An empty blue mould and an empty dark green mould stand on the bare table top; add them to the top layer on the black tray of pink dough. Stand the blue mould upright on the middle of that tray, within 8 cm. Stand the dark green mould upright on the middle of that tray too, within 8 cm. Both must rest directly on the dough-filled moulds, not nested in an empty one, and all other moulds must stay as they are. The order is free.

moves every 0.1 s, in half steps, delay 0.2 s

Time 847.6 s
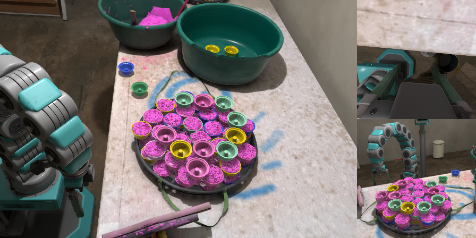C546 R456692354500600500508500400080e406608386

hold
Re494502492
Re484506479
Re480508471
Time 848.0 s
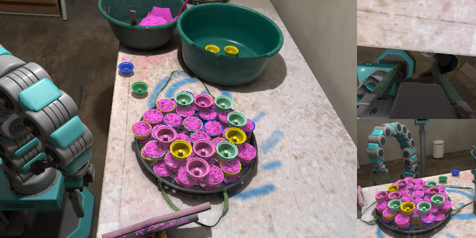C546 R456692354500600500508500400080e406608385

Re481510466
Re481512466
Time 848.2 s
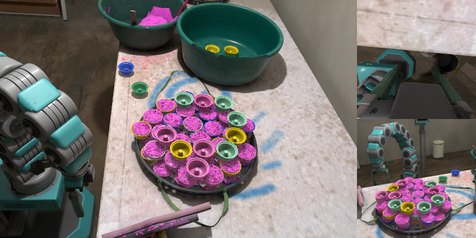C546 R456693354500600500508500400080e404609382

Re484514466
Re484516466
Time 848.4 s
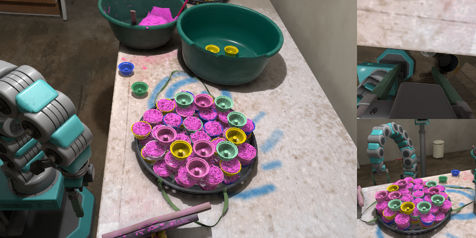C546 R456692354500600500508500400080e402610378

Re487518466
Re488520467
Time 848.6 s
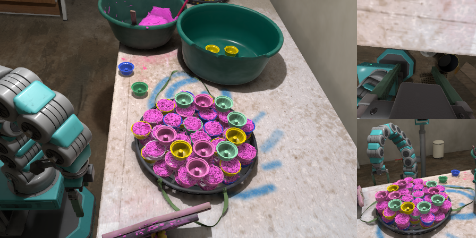C546 R456692354500600500508500400080e400612374

R500494500e490518471
R498476499e493502486
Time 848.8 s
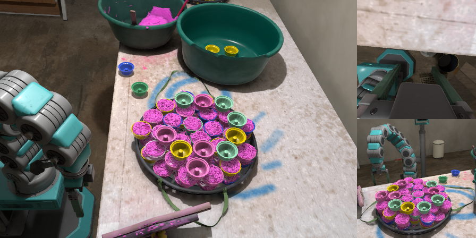C546 R456693354500600500508500400080e399613372

R497456500500500497500e489488501
R496434505501496486500
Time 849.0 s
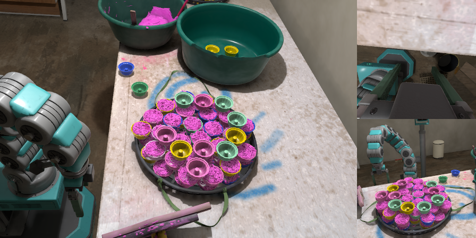C546 R456690354501600500508500400080e397614369

R499420514503494474500
R503422537505492468500
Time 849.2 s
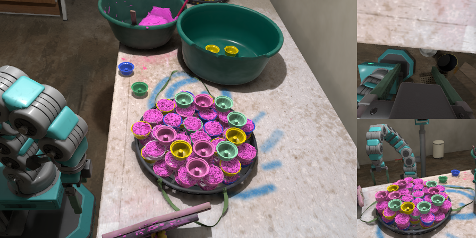C546 R455686354503600500508500400080e396613369

R508436559505492465500
R511452574504492464500
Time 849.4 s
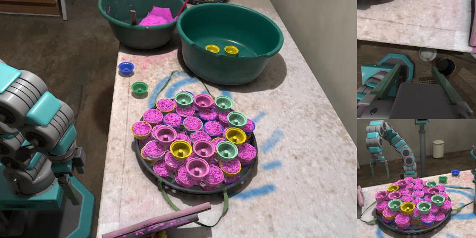C546 R455674358517598503512501401080e385612370

R514464587505492465500
R514476592505490468500
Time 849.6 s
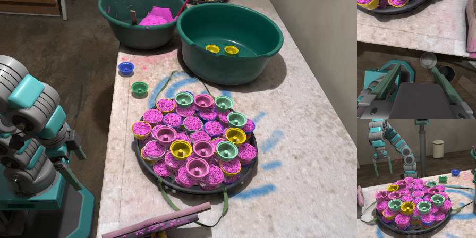C546 R456669366530595504514500401080e377612373

R515486595506490474500
R515492601506490484500
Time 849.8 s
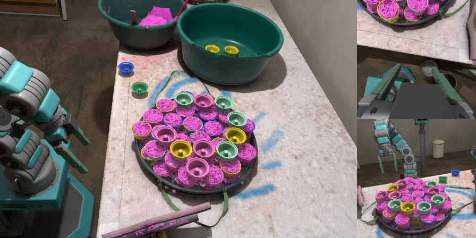C546 R458666376541591506518499402080e370614376

R514500605504490495500
R513502607503490500500
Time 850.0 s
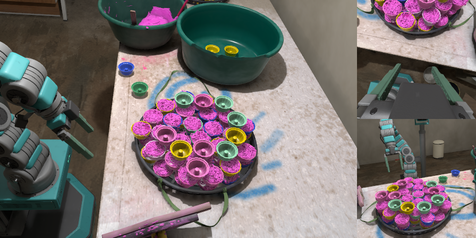C546 R459665384546588508520499402080e368614377

R512502608503490500500
R510502610503490500500
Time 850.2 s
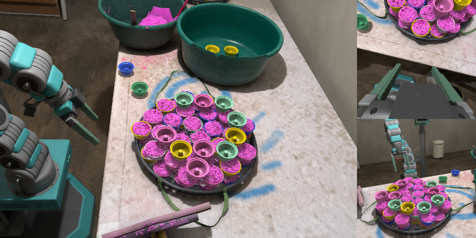C546 R460665395546588510523499403080e368613382

R510502610503490500500
R510502610503490500500
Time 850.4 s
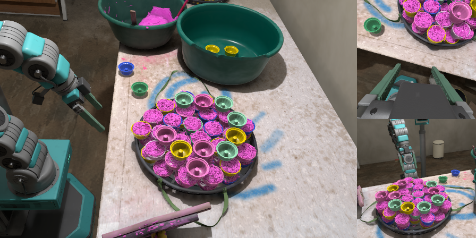C546 R461665407546588512527499404080e369610388

R510502610503490500500
R510500610501490498500
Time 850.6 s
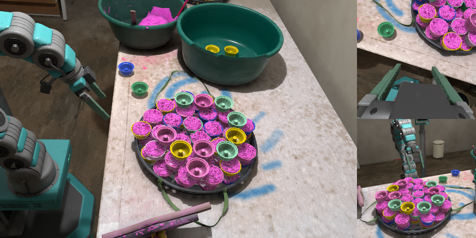C546 R462665419546588513530499405080e371608394

R512502608501490498500e528492544
R510504610503488500500
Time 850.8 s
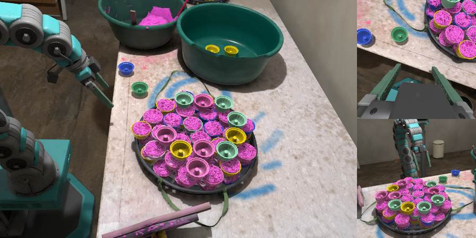C546 R463665434545588515534499406080e374606404

R508504610504488501500
R506506609503490500500
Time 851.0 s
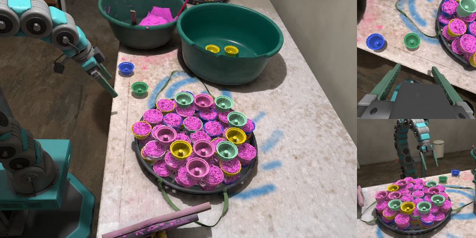C546 R464666444545588516537499407080e376606407

R506508606502490501500e535498552
R508506597502490501500e543496533
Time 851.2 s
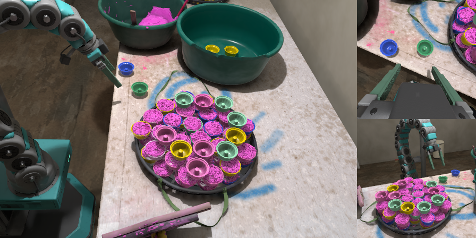C546 R465665456544588519540499408080e379605412

R507504583503492500500e541496523
R504504561e530498520
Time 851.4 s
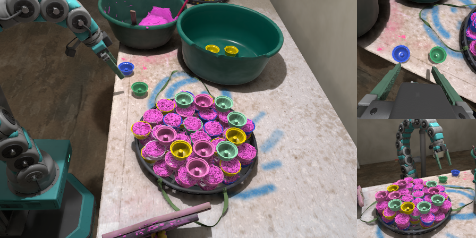C546 R465666467543588520543499410080e383605419

R502504535e520500511
R501502514
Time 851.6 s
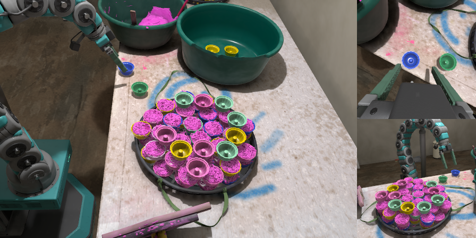C546 R466667477543588521545499411080e389604423

hold
hold
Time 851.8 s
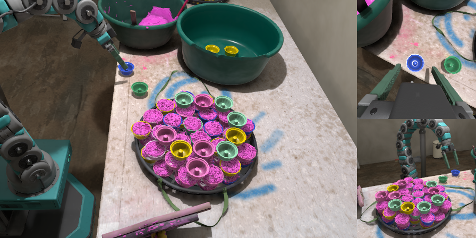C546 R466667479543588521546500411080e390604424

hold
hold
R503500497
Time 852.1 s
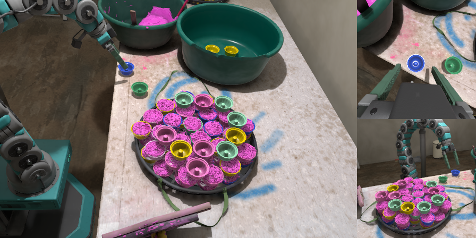C546 R466667479543588522546500411080e390604424

hold
hold
R503502500
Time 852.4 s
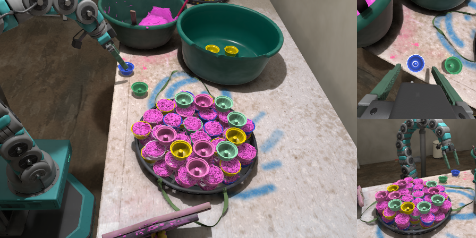C546 R466667479543588522546500411080e390604423

R507514504
R514526509
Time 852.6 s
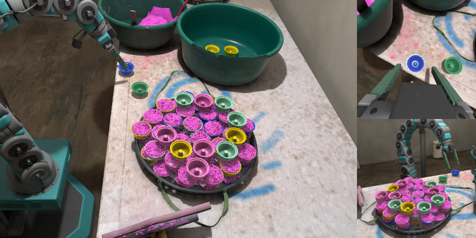C546 R466667479543588522546500411080e390604424

R517536511
R517540511
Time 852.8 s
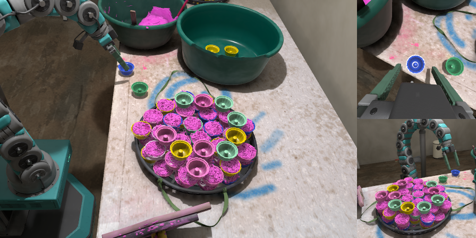C546 R468670480543588522546500411080e392605425

R514530509
R509518508501498498494
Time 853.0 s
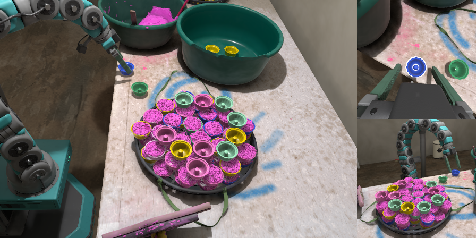C546 R469674481542588521546500411080e393605426

R503510503
R501506498
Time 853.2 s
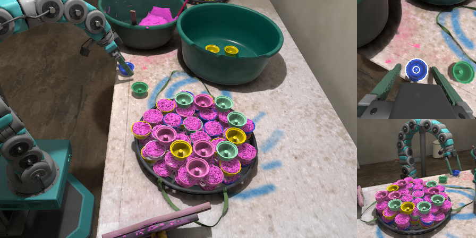C546 R471677482543588522546500411080e394606428

hold
R501500498500500500494
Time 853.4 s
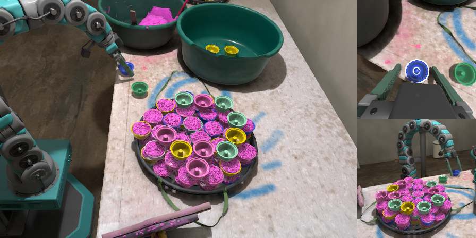C546 R471678482543588522546500411076e395607428

hold
R498500499500500500494
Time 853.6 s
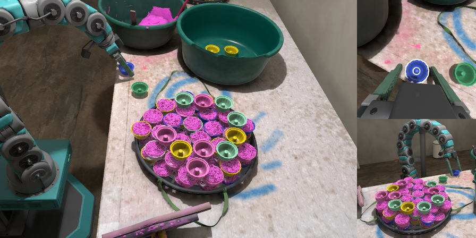C546 R471678482543588522546500411070e395607428

hold
R501498498500500500494
